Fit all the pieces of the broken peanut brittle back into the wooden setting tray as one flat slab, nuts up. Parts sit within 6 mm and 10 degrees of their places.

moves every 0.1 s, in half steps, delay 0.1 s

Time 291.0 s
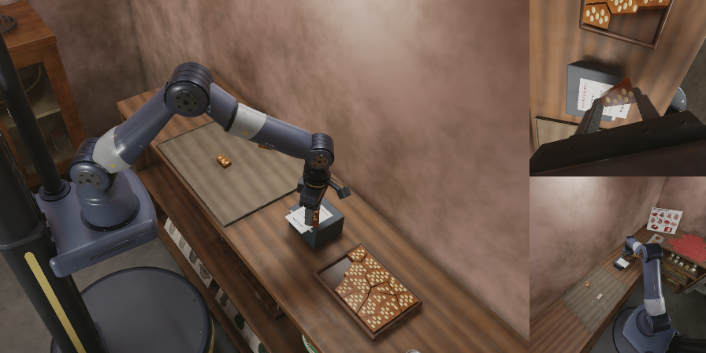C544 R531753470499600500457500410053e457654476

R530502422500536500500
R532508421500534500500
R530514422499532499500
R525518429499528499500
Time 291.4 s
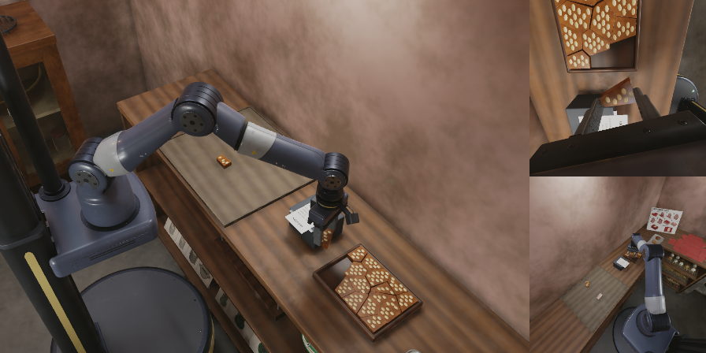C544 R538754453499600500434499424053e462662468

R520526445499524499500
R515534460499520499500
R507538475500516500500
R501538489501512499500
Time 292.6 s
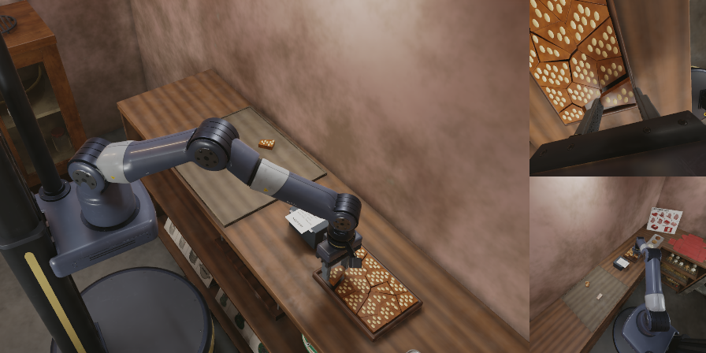C544 R544770438500600499418500443053e469678460

hold
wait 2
R499498501
R497498503
R497498505
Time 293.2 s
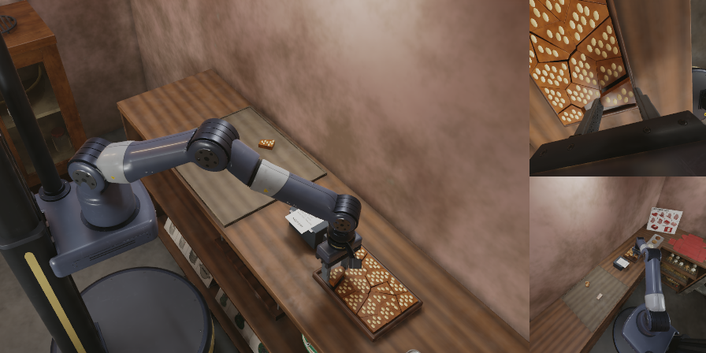C544 R544771438500600499418500443053e469678460

hold
hold
hold
R500500500
R501502501
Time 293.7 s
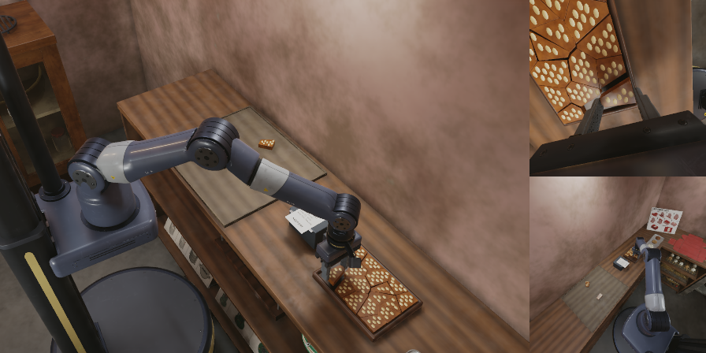C544 R544771439500600499418500443053e469678460

R500508503
R499512501
R499512501
R500508500
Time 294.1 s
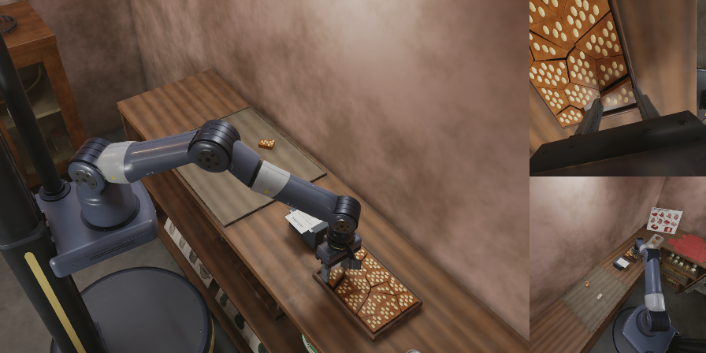C544 R544773439500600499418500443053e470679460

R500504500
R499502499
R500500500
R500500500
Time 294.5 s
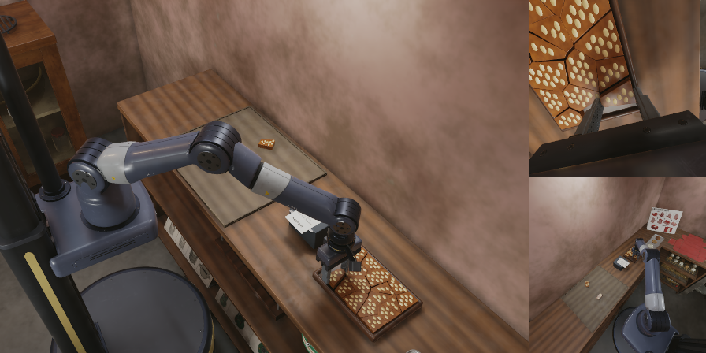C544 R545774439500600499418500443053e470680460

R499500501
hold
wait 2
R497500500
R499502499
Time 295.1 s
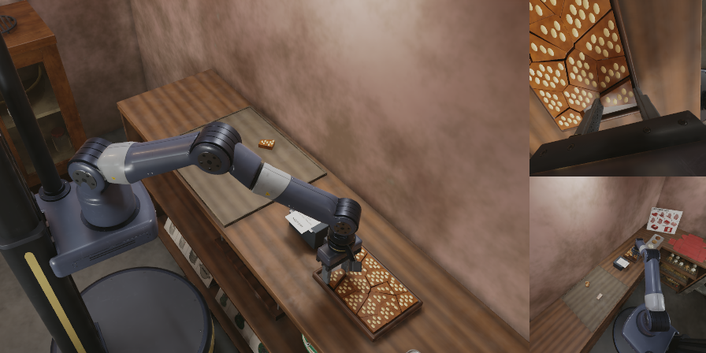C544 R545775439500600499418500443053e471681460

hold
R499500496
hold
R500498497
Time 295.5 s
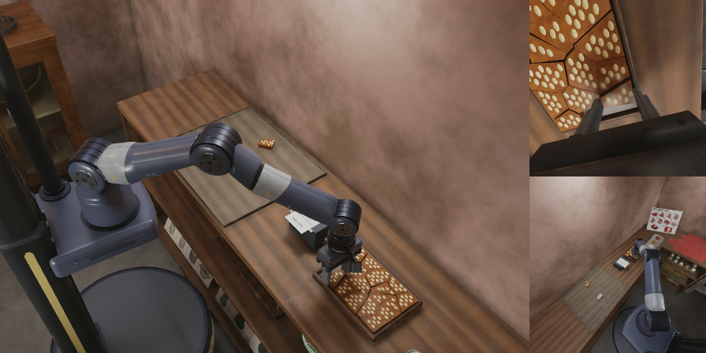C544 R545775438500600499418500443053e471681459

hold
hold
hold
R497498500500500500509
hold
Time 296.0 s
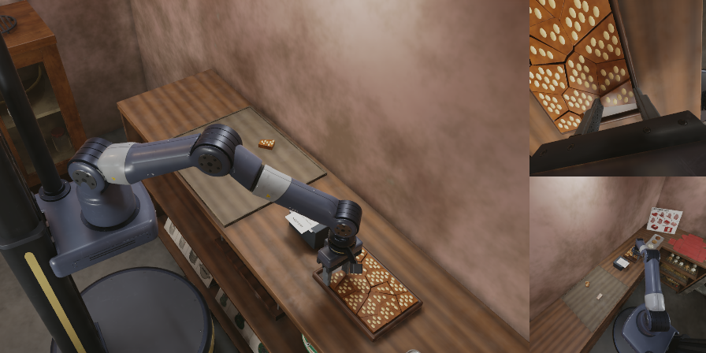C544 R545775438500600499418500443053e471682459

hold
R499498501500500500514
R499498501500500500509
hold
